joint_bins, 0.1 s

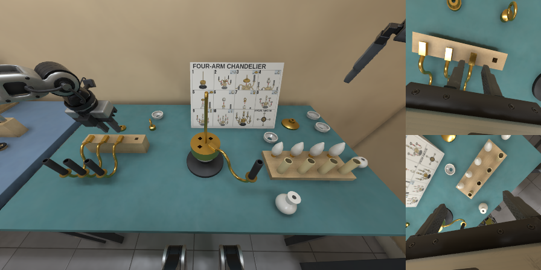R joints 153 71 -121 112 -72 104 -102, 364 -352 356, 20 -8 -98, -64 -77 -7, 110. L joints 113 63 -122 103 -91 66 -142, 481 330 138, 24 -1 -97, -1 -100 0, 34. Torso joints 361. Base. Head 0 46. Camera 120 0 475, 70 0 -72, 0 -100 0

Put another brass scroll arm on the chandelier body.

128 128 128 128 128 128 128 255 122 127 127 127 124 122 130 77 128 128 128 128 128 128
